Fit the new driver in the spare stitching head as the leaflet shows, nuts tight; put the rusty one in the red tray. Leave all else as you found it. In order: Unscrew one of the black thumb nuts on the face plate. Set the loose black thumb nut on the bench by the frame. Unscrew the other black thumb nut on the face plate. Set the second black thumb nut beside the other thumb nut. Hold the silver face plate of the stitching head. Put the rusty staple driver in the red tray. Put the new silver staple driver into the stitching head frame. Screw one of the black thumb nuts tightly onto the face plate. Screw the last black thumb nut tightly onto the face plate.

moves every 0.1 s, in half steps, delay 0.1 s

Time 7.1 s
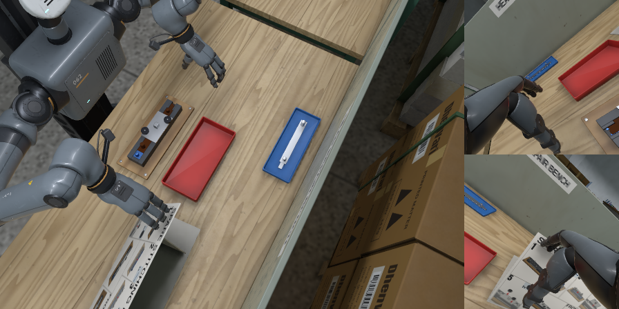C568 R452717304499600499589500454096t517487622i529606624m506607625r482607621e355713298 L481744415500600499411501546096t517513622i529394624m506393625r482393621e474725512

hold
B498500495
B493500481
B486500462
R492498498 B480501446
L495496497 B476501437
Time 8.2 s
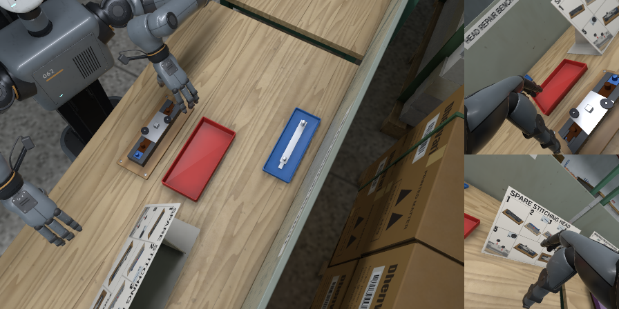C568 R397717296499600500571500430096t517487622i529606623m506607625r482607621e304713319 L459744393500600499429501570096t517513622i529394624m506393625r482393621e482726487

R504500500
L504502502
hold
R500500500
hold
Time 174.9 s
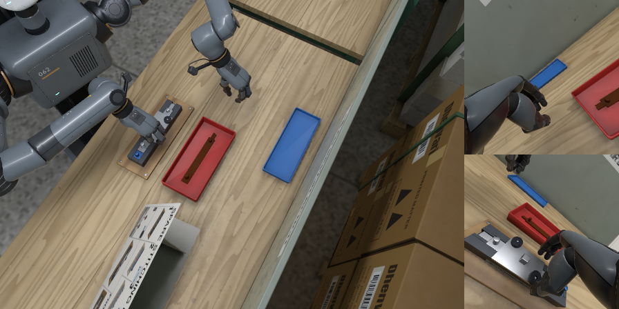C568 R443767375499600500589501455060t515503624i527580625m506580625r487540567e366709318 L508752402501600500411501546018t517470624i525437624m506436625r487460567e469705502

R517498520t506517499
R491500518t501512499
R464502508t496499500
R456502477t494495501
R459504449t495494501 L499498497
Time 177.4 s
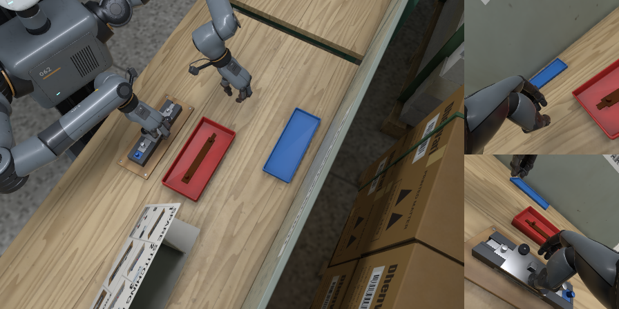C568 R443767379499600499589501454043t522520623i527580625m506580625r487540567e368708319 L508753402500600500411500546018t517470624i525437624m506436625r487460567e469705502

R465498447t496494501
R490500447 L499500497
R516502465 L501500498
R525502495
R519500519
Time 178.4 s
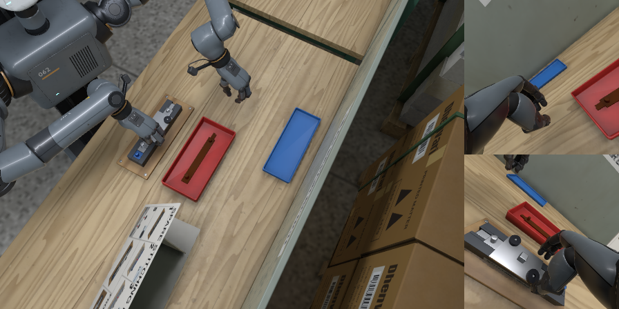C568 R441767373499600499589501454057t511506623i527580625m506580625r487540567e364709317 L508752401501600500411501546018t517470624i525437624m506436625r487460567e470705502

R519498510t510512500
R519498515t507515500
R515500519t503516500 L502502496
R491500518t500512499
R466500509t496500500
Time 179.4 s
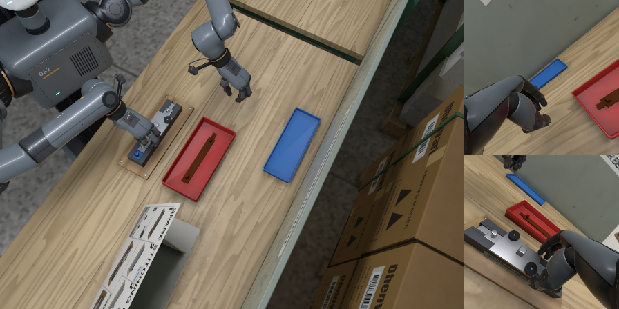C568 R438767369499600500589500454050t517514624i527580625m506580625r487540567e358709315 L508752401501600500411501546018t517470624i525437624m506436625r487460567e470705502

R518502521
R510500524
R506498519
R508498520t507502501
R512498520t509504501 L501500503
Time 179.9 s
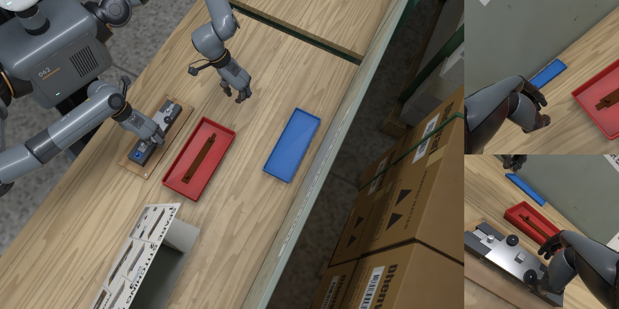C568 R441767372499600499589501454054t510510623i527580625m506580625r487540567e362709317 L508752401501600500411501546018t517470624i525437624m506436625r487460567e470705502

R517498518t511507501 L502500505
R521498516t512511501
R522498518t511516500
R517500520t506518500
R491500518t501513499 L502502496
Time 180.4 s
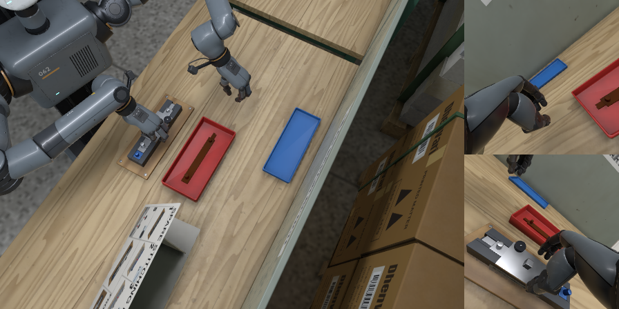C568 R445767377499600499589501454050t522514624i527580625m506580625r487540567e369709320 L508752402500600499411501546018t517470624i525437624m506436625r487460567e469705503

R465498511t496500500
R458498478t494495500
R464500449t495493500 L496498498
R488500446
R513500462
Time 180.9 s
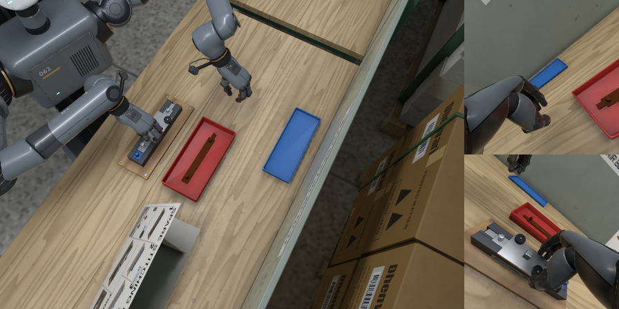C568 R438767372499600499589500454049t518514624i527580625m506580625r487540567e358708315 L508752402500600499411501546018t517470624i525437624m506436625r487460567e470705502

R524500493 L503500504
R521500520 L503500504
R512500524
R507500522
R508500520t508504501
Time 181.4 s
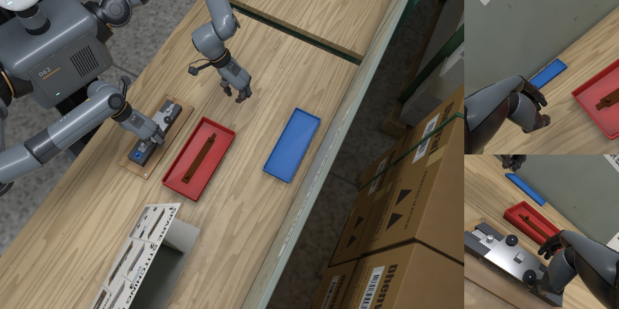C568 R441767371499600499589501454054t510509623i527580625m506580625r487540567e362709317 L508752401501600500411501546018t517470624i525437624m506436625r487460567e470705502

R512500520t509506501 L503502504
R517500516t511509501 L503502504
R519500512t510513501
R520500513t507516500
R514500516t503516500
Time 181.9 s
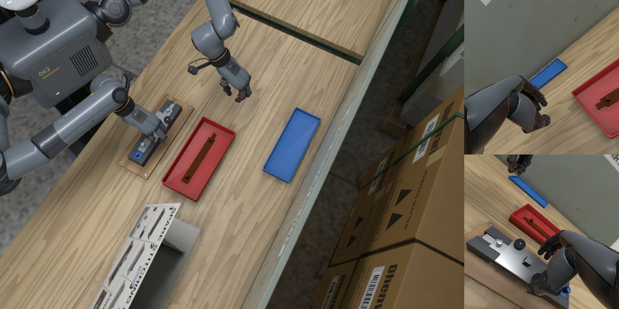C568 R443767376499600500589501454058t519506624i527580625m506580625r487540567e366709318 L508752402501600499411501546018t517470624i525437624m506436625r487460567e469705502

R489500517t500511499
R465500511t496498500 L498498499
R458498478t495494500
R464500445t496493500 L499498497
R487502443
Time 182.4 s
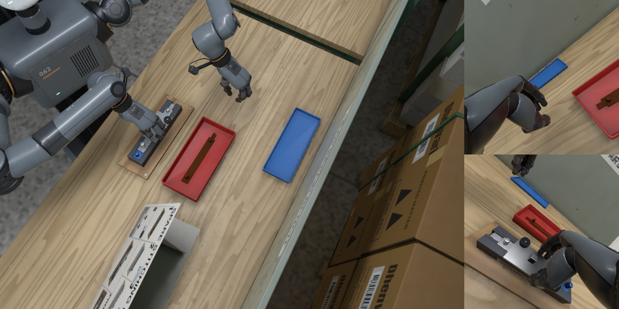C568 R439767375499600499589500454048t519516624i527580625m506580625r487540567e360708316 L508752402500600499411501546018t517470624i525437624m506436625r487460567e469705502

R515500463
R523500494 L501502503
R520500517
R512500520
R506498519
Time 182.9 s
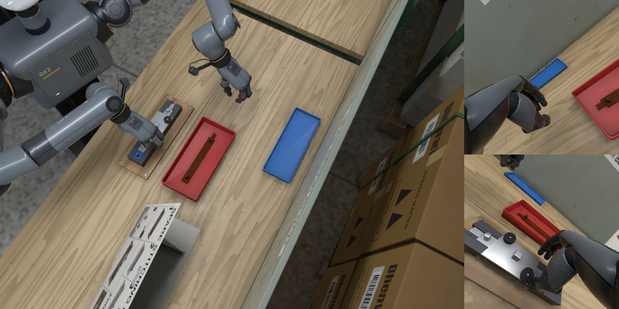C568 R441767370499600499589501454051t513512623i527580625m506580625r487540567e361709316 L508753402500600500411501546018t517470624i525437624m506436625r487460567e469705502

R506498519t506502501
R509498521t508503501
R517500520t509505501 L503500504
R520500517t511509501
R524498519t511513500
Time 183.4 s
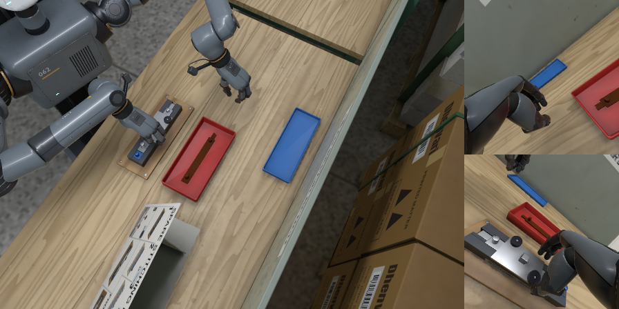C568 R442767374498600499589501455061t513503623i527580625m506580625r487540567e365709318 L508752402501600500411501546018t517470624i525437624m506436625r487460567e469705502

R520498522t508517500
R494500520t503515499
R464500508t497502500
R453498473t495496500
R455498444t495494500 L496498498
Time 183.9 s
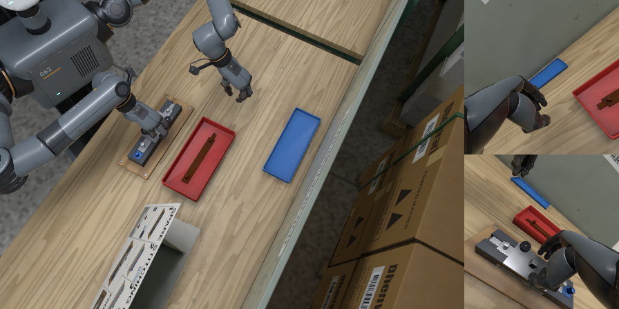C568 R441767378499600499589500454045t521518623i527580625m506580625r487540567e364708318 L508752402500600499411501546018t517470624i525437624m506436625r487460567e469705502

R472500454
hold
hold
hold
R515498490
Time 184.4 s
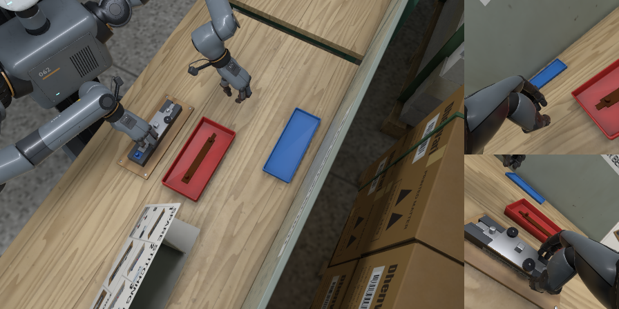C568 R436767371499600500589501454050t517514623i527580625m506580625r487540567e357708315 L508752402500600499411501546018t517470624i525437624m506436625r487460567e470705502

R526498480
R525500495
R517502518
R512500524 L501500503
R507500522
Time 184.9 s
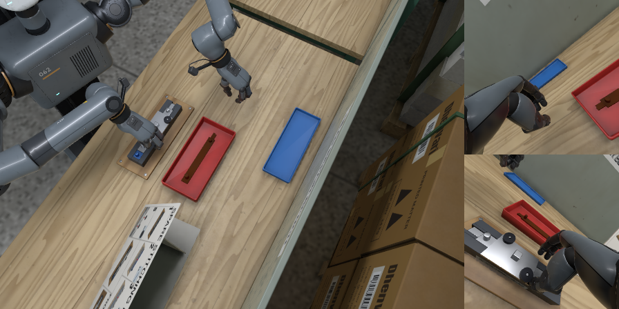C568 R441767370499600499589501454051t513513623i527580625m506580625r487540567e361709316 L508752401500600500411501546018t517470624i525437624m506436625r487460567e470705502

R507500522t506502501
R509500521t508504501
R516498517t509507501 L503502504
R520498513t510510501
R521500516t508514501
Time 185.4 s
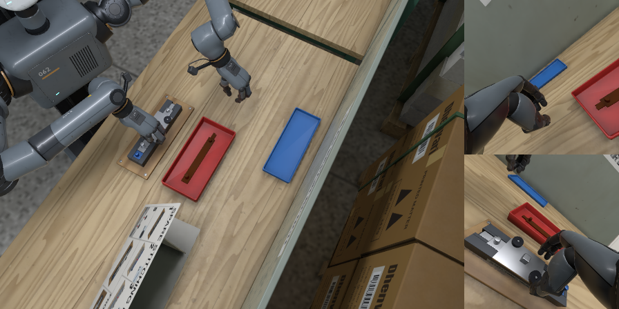C568 R442767375499600500589501455060t515504623i527580625m506580625r487540567e366709318 L508752402501600500411501546018t517470624i525437624m506436625r487460567e469705502

R515502519t505516500 L502502496
R491502518t501512499 L501500498
R466500509t497501500
R458498478t495495500
R466500448
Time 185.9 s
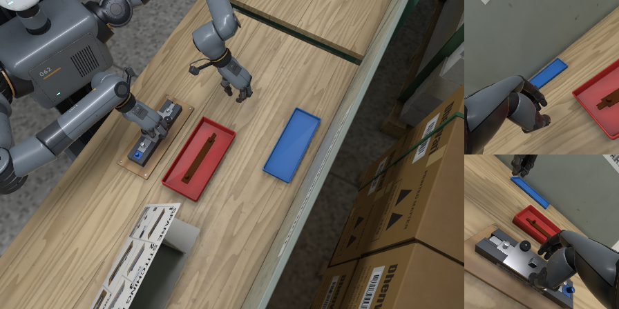C568 R441767378499600499589500454045t520518624i527580625m506580625r487540567e365708318 L508752402500600499411501546018t517470624i525437624m506436625r487460567e469705502

R491502445 L500500496
R515502463 L501500498
R524502493
R520500517t500499500
R512498524
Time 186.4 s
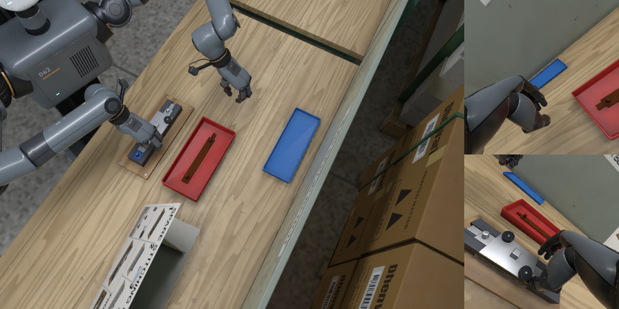C568 R441768369499600499589501454050t515514624i527580625m506580625r487540567e360709316 L508752402500600500411501546018t517470624i525437624m506436625r487460567e469705502

R507496522
R508496520t507502500
R509496521t509505500
R515498519t510508501 L503502504
R519498515t511511501
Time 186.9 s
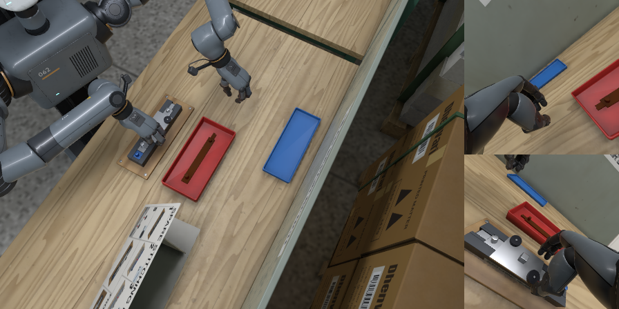C568 R442768374499600499589501455059t512505623i527580625m506580625r487540567e364709318 L508752401501600500411501546018t517470624i525437624m506436625r487460567e469705502

R523496517t509515500 L502502501
R517498520t505516500
R491500518t501513499
R464500508t496500500
R456498477t495495500 L496498498
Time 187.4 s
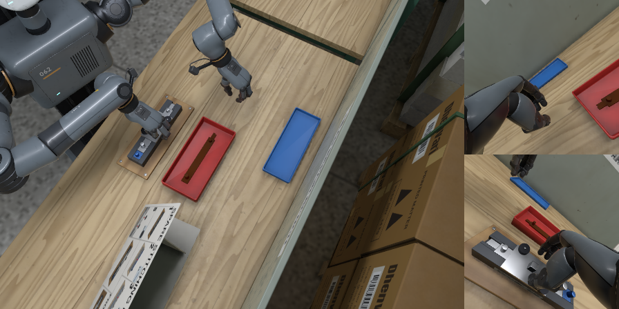C568 R443767379499600499589501454044t522520623i527580625m506580625r487540567e367708319 L508753402500600500411500546018t517470624i525437624m506436625r487460567e469705502

R463500446 L497498496
R490500442t498496500
R516500461
R525500495 L501500503
R521500520
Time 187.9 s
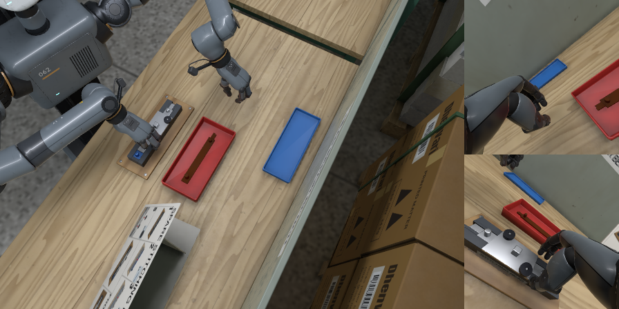C568 R440767368499600500589501454050t517514623i527580625m506580625r487540567e358709315 L508752401500600500411501546018t517470624i525437624m506436625r487460567e470705502

R513500523 L501500503
R508498520
R507498522t507502501
R510498524t509502501
R516498522t512504501 L502502505
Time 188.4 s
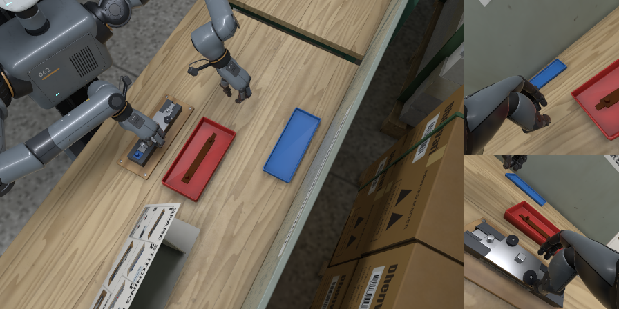C568 R442767372499600499589501454054t509509623i527580625m506580625r487540567e363709317 L508752401501600500411501546018t517470624i525437624m506436625r487460567e470705502

R519500519t514508501
R521500525t516512501
R521498529t516517501
R499498524t511519500
R468500513500500500500t499505500 L501500498
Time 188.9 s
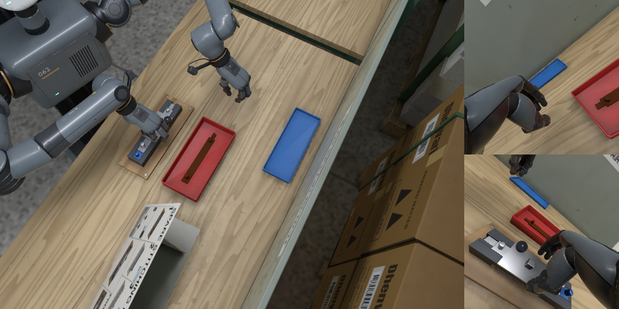C568 R445767378499600499589501455048t524515624i527580625m506580625r487540567e369708320 L508753402500600500411501546018t517470624i525437624m506436625r487460567e469705503

R459498501501486498500t493497500
R467500494500472500500t492495500 L496496495
R478500491500466500500t495496500
R485500490500464500500
R489500494500464500500
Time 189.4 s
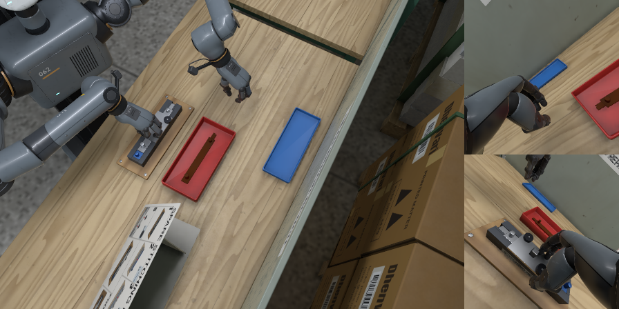C568 R437767378500600499596500473049t517514624i527580625m506580625r487540567e357709315 L508752402500600499411501546018t517470624i525437624m506436625r487460567e470705502

R492498498500468500500
R497498501502480501500 L499500502
hold
hold
hold
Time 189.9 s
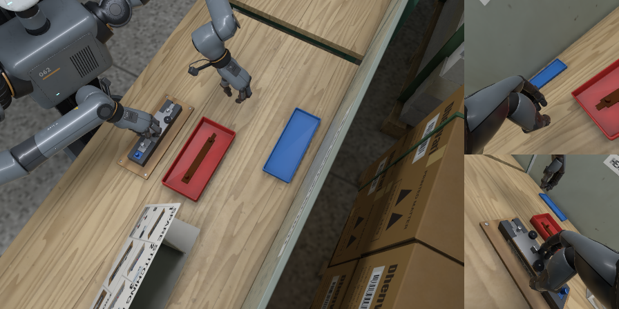C568 R436767376499600499600501492050t517514624i527581625m506580625r487540567e352710313 L508753401500600500411501546018t517470624i525437624m506436625r487460567e470705502

L499498502
Ri500498500
hold
Ri500497499
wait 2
R499502506500496500500t500505500i499495500m500494499
R498504508500494500500
Rm500494500
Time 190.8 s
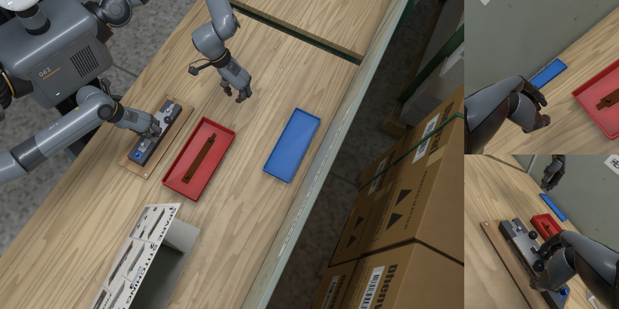C568 R437767376500600499600500493044t517517624i526579624m506576624r487540567e352711313 L508752401500600500411501546018t517470624i525437624m506436625r487460567e469705502

Rt500504500i500495500m500495500
Rt500504500m500496500
Rt500504500
Ri500495500
Rt500504500i500496500m500497500
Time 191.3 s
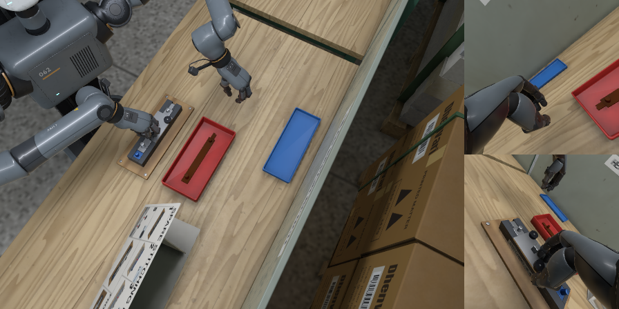C568 R436767376500600499600500493033t517522624i526572624m506571624r487540567e352711313 L508752401500600500411501546018t517470624i525437624m506436625r487460567e469705502

Rt500505499i500496500m500495500
Rt500505499i500496500
Rt500504500i500497500m500495500
Ri500497500m500495500
Rt500503500i500497500m500495500
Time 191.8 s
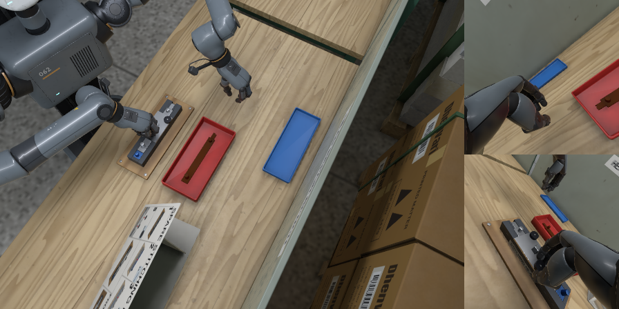C568 R436767377500600499600500494021t517528624i525566624m506564625r487540567e352711313 L508752402500600500411501546018t517470624i525437624m506436625r487460567e469705502

Rt500504500i500497500m500501500
Rt500499500i500497501m500501500
Rt500499500i500497501
Rt500501500i500501500m500499500
R499502502500502500500t501515496i500494497m500493497r500500499
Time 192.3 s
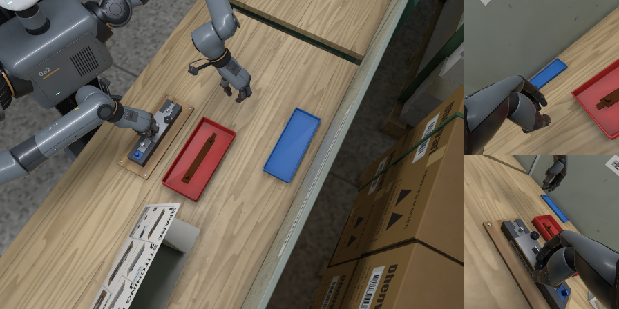C568 R436767377500600499600500494020t517528624i525563625m506565625r487540567e352711313 L508752402500600500411501546018t517470624i525437624m506436625r487460567e469705502

R499502502500514500500t503527490i499488495m500487494r500500497
R501502503500528500500t504535485i499484494m500482492
R502500501500536500500t504527489i499487495m500486494r500500497
R503500499500536500500t505526490i499488496r500500497
R503500499500536500500t507529488i499487495m500484493r500500497
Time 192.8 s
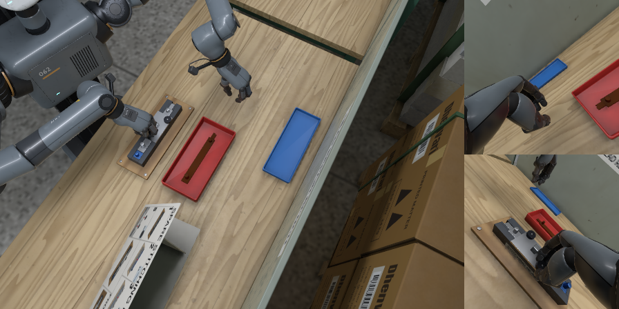C568 R436768378500600500596500471014t513532623i525561624m506564624r487540563e358709315 L508752402500600500411501546018t517470624i525437624m506436625r487460567e469705502

R501500498500536500500t509533485i499486495m500482492r500500497
R501500498500536500500r500500497
R501500498499534502500t510533485
R499500497499526502500r500501498
R499500497498518499500
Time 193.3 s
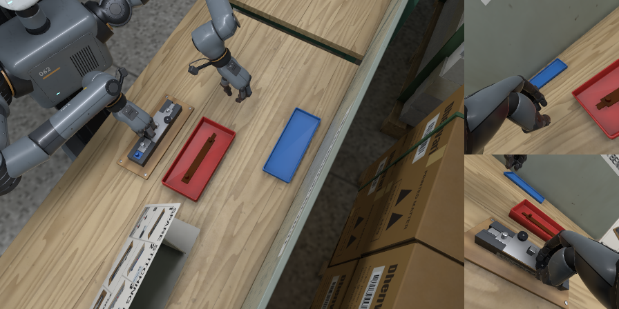C568 R436768378499600500584501446014t512532623i525561624m506564624r487540559e365708318 L508752402500600499411501546018t517470624i525437624m506436625r487460567e469705502

R498500499500500500500
Rt512533485r500501499
hold
hold
Rr500501499
Rt510530487i499487495m500484493
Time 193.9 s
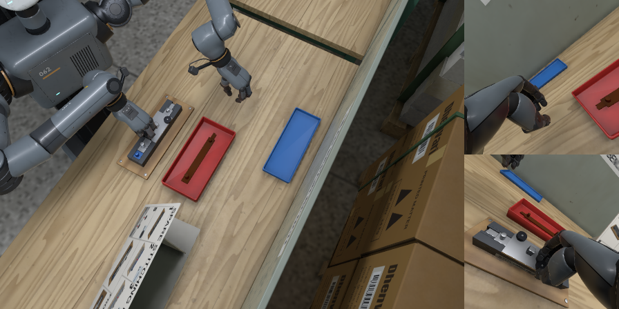C568 R436768378499600500583501445014t514532623i525561624m506564624r487542557e366708319 L508752402500600499411501546018t517470624i525437624m506436625r487460567e469705502

Rt505514496i499494498m500492497
R500498500t500499500i500501500m500500501r500499501
Rt500499500m500501500
Rt500499500i500502500m500501500
R497486496500500500500t501499500i500502500m500502499
R495466493t501497500i500503500m500503500
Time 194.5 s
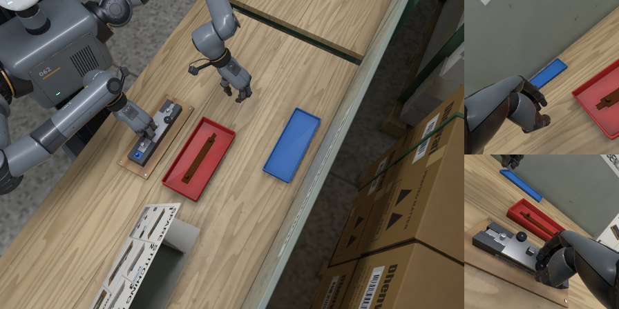C568 R436767378499600500583501445020t513529623i525565624m506566625r487541557e366707319 L508752402500600500411501546018t517470624i525437624m506436625r487460567e469705502

R484448475500496500500t502489500i501510500m500509500r500499504
R470440455500492500500t502491500m500507500r500499505
R460436438500488500500t502494500i501506500r500499506
R458436435500486500500r500500505
R465444443500490500500t501500500r500500504
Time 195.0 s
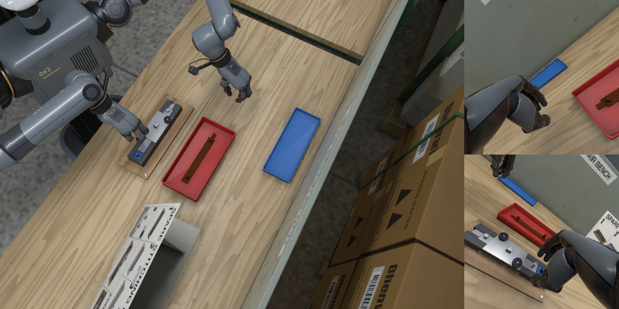C568 R428751365500600500587500452038t516519623i526574624m506574625r487540564e344702314 L508752402500600499411501546018t517470624i525437624m506436625r487460567e469705502

R475460457500494500500
R488478476499496502500
Rr500500501
hold
R500500500
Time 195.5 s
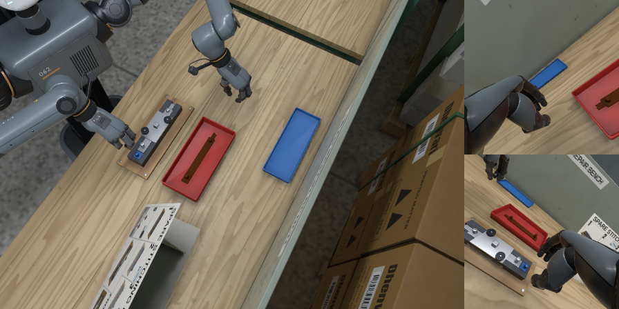C568 R425745359499600499589501455038t516520623i526574624m506574625r487540567e335702314 L508752402500600500411501546018t517470624i525437624m506436625r487460567e469705502

hold
hold
hold
hold
hold
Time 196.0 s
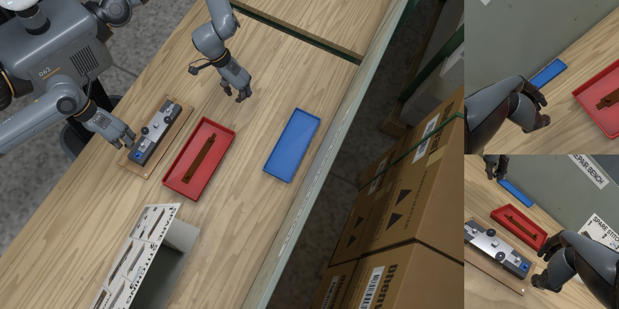C568 R425745359499600499589501455038t516520623i526574624m506574625r487540567e335701314 L508752402500600500411501546018t517470624i525437624m506436625r487460567e469705502

hold
hold
hold
hold
hold
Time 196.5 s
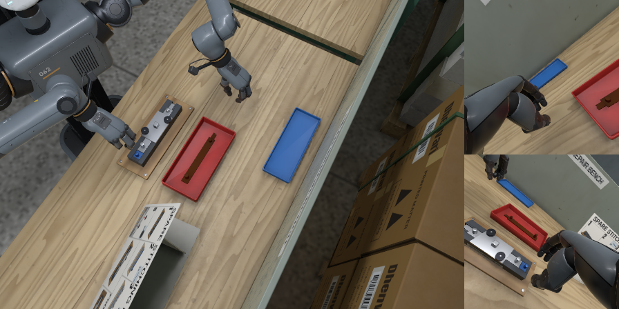C568 R425745359499600499589501455038t516520623i526574624m506574625r487540567e335701314 L508752402500600500411501546018t517470624i525437624m506436625r487460567e469705502

done
